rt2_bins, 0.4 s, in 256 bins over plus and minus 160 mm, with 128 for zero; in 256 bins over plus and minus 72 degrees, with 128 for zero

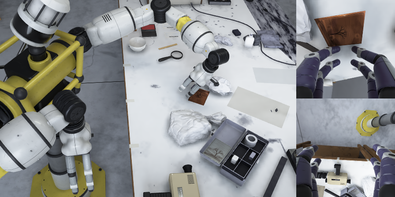R 499 -300 283, 0 0 -100, -62 79 0, 202, tips 29 -117 235, 29 116 235, -29 116 235, -29 -116 235. L 640 558 37, -42 3 -91, -9 -100 1, 41, tips 29 34 235, 29 -33 234, -29 -34 234, -29 34 235. Camera 1038 -827 1413, -30 62 -72, 89 46 3

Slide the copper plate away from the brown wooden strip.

0 128 128 128 128 128 128 0 128 128 128 128 128 128 128 128 128 128 128 128 163 125 128 128 128 123 196 128 128 128 128 128 128 128 128 128 128 128 128
